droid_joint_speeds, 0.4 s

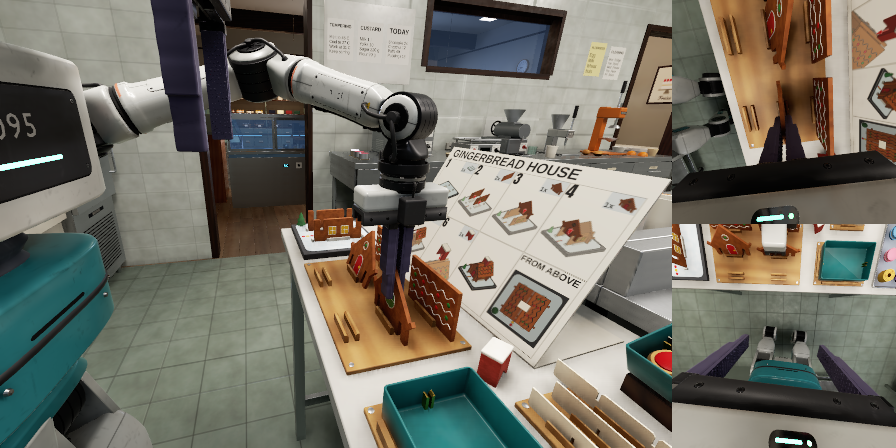R joints 122 5 -73 90 -56 107 -85, 303 36 1173, 0 0 -100, 0 -100 0, 128. L joints 111 14 -120 72 -62 75 146, 543 89 934, 0 0 -100, 99 12 0, 6. Torso joints 339. Camera 382 -320 1193, 15 93 -33, 99 -16 2

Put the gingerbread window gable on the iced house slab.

[0.00, 0.00, 0.00, 0.00, 0.00, 0.00, 0.00, 0.00, 0.04, 0.00, 0.02, 0.00, 0.02, 0.04, 0.00, 0.96, 0.000]
